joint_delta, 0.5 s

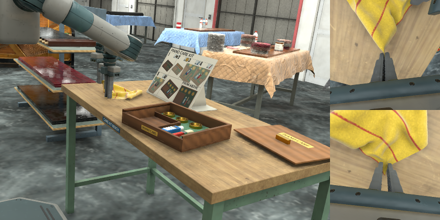R joints 64 6 -92 88 64 -84 70, 533 74 14, 0 0 -100, 21 -98 0, 13. L joints 75 44 -100 104 74 -73 0, 562 246 51, 0 0 -100, -89 -45 0, 3. Torso joints 843. Base. Camera -317 -1676 526, 55 79 -28, 83 -55 9

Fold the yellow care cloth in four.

R499498499495500500497495 L500500500499500500499497 B500500500
